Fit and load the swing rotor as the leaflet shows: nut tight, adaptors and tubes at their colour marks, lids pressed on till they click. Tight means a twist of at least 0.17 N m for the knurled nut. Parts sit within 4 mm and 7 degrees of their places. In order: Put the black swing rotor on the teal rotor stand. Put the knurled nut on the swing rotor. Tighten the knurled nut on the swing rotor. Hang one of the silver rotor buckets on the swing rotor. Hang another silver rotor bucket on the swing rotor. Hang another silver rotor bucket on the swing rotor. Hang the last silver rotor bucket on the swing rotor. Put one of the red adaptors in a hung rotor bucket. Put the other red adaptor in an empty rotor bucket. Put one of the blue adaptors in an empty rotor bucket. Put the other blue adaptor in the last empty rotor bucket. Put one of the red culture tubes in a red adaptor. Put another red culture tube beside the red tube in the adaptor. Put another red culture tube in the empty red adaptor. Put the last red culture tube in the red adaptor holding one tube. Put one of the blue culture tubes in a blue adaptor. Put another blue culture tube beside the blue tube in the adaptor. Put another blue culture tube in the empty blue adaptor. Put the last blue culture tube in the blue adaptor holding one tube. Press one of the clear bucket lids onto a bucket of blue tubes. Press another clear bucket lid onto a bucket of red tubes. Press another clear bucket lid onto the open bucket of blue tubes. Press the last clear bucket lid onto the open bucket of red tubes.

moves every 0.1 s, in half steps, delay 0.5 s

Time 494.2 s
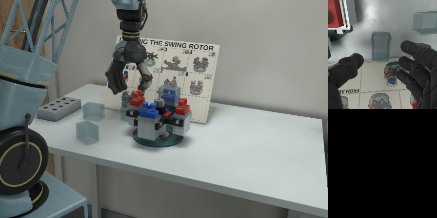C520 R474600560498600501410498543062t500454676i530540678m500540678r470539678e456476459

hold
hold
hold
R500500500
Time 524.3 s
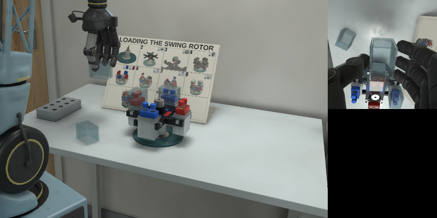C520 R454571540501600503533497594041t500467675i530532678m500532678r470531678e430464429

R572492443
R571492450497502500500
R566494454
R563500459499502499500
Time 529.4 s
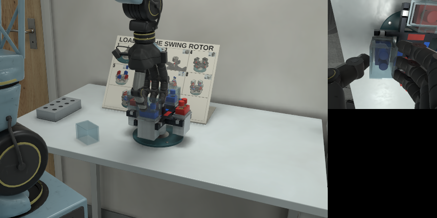C520 R493590505505600505538493592041t500467675i530532678m500532678r470531677e430463421

R500502500
R501502501
R500504500
R500504500
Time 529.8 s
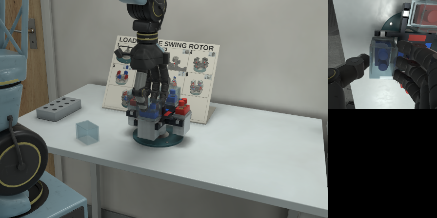C520 R493590506502600503538496592041t500467675i530532678m500532678r470531677e432463423

R500504500m500497500r500495499
R500504500
hold
hold
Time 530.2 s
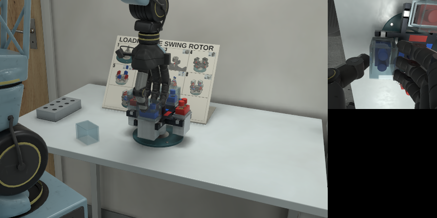C520 R493591506502600502538497592041t500467675i530532678m500532678r470531677e433463424

R500500500
R500498500
R500496500
R500494500
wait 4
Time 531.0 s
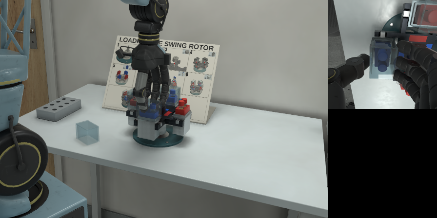C520 R493591506502600502538497592041t500467675i530532678m500532678r470531678e433463424

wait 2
R501500499
hold
R500502500
hold
R500502500
hold
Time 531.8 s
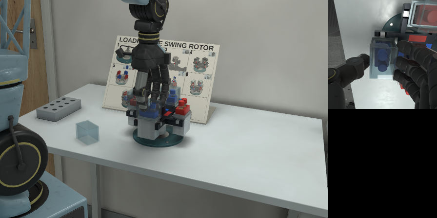C520 R493590506502600502538497592041t500467675i530532678m500532678r470531678e433463424

R500502500
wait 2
Rt500504499i500498500m500498500r500497500
Rt500501500i500499500m500499500r500499500
Rt500499500i500501500m500501500r500501500
Rt500499500m500501500
Rt500499500i500502500m500502500r500501500
Rt500499500m500502500r500502500
Rt500495500i500505500m500505500r500505500
Rt500492500i500505500m500505500r500506500
Rt500494500
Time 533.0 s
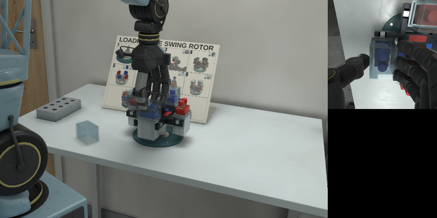C520 R493591506502600502538497592044t500466676i530533678m500533678r470532678e433463424

hold
hold
hold
hold
hold
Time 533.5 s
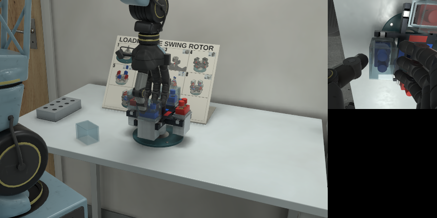C520 R493591506502600502538497592055t500460676i530538678m500538678r470538678e433463424

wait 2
R500494500
R500484500
R501472501
R500462500
R489452499499502501500
R473448500499506501500
R449464506500512500500
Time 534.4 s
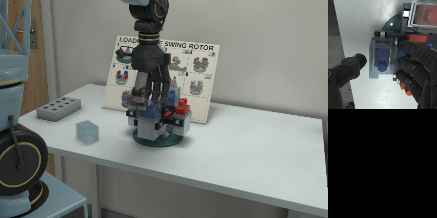C520 R493589506502600502538497592056t500459676i530539678m500539678r470538678e432463423

R424486509500518500500
R412500510500520500500
R406504509501520501500
R406506509500520503500
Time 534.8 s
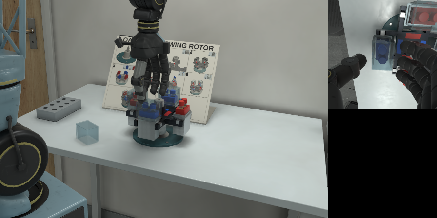C520 R491580506502600502540498592056t500459676i530539678m500539678r470538678e428463419

R407508511500520503500
R410514514501520501500
R414522515501520501500
R430540512501518501500
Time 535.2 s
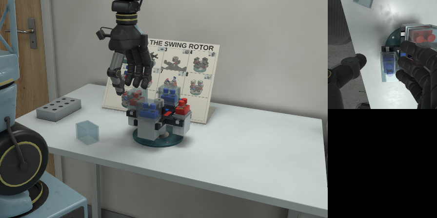C520 R473578508502600502552497585056t500459676i530539678m500539678r470539678e422462413

R449556506500514503500
R470564503500510503500
R486564505501506501500
R494558503
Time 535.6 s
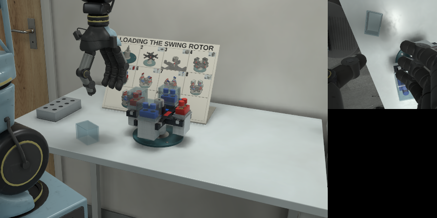C520 R453581511502600502565497576056t500459676i530539678m500539678r470539678e419462410

R497552500500502500500
R497542500
R499532501501502501500
R499522499
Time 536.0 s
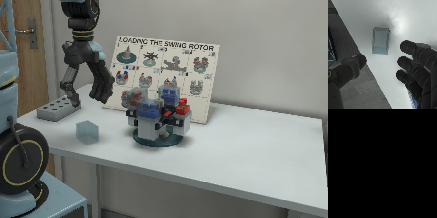C520 R446595512502600502571498570056t500459676i530539678m500539678r470539678e422462416

R500514500501502499500
hold
R500502500
hold
